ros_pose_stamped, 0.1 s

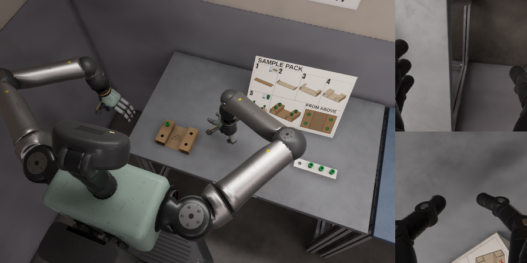R 537 -180 91, 5 6 -100, 62 78 8, 35, tips 0 -27 144, 23 100 132, 0 26 146, -23 103 129. L 475 310 122, -1 -15 -99, 5 99 -15, 116, tips 0 67 145, 23 -66 147, 0 -66 146, -23 -66 146. Base. Camera -99 -364 1348, 43 21 -88, 36 -93 -5
right_pose: {position: {x: 0.5366, y: -0.1803, z: 0.0907}, orientation: {x: 0.328, y: 0.944, z: 0.036, w: 0.013}}
right_gripper: {position: 0.0349}
right_thumb: {thumb_x: 0.0000, thumb_y: -0.0270, thumb_z: 0.1444}
right_index: {index_x: 0.0230, index_y: 0.0998, index_z: 0.1317}
right_middle: {middle_x: 0.0000, middle_y: 0.0256, middle_z: 0.1462}
right_ring: {ring_x: -0.0230, ring_y: 0.1027, ring_z: 0.1291}
left_pose: {position: {x: 0.4754, y: 0.3096, z: 0.1217}, orientation: {x: -0.027, y: -0.997, z: 0.076, w: 0.003}}
left_gripper: {position: 0.1156}
left_thumb: {thumb_x: 0.0000, thumb_y: 0.0674, thumb_z: 0.1449}
left_index: {index_x: 0.0230, index_y: -0.0657, index_z: 0.1469}
left_middle: {middle_x: 0.0000, middle_y: -0.0659, middle_z: 0.1464}
left_ring: {ring_x: -0.0230, ring_y: -0.0657, ring_z: 0.1463}
base: {forward: 0.0000, left: 0.0000, turn_left: 0.000}

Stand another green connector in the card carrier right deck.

right_pose: {position: {x: 0.5392, y: -0.2340, z: 0.0880}, orientation: {x: 0.337, y: 0.941, z: 0.027, w: 0.011}}
right_gripper: {position: 0.0348}
right_thumb: {thumb_x: 0.0000, thumb_y: -0.0272, thumb_z: 0.1444}
right_index: {index_x: 0.0230, index_y: 0.1018, index_z: 0.1297}
right_middle: {middle_x: 0.0000, middle_y: 0.0253, middle_z: 0.1461}
right_ring: {ring_x: -0.0230, ring_y: 0.1024, ring_z: 0.1288}
left_pose: {position: {x: 0.4754, y: 0.3096, z: 0.1216}, orientation: {x: -0.027, y: -0.997, z: 0.076, w: 0.003}}
left_gripper: {position: 0.1159}
left_thumb: {thumb_x: 0.0000, thumb_y: 0.0674, thumb_z: 0.1455}
left_index: {index_x: 0.0230, index_y: -0.0663, index_z: 0.1472}
left_middle: {middle_x: 0.0000, middle_y: -0.0660, middle_z: 0.1463}
left_ring: {ring_x: -0.0230, ring_y: -0.0658, ring_z: 0.1462}
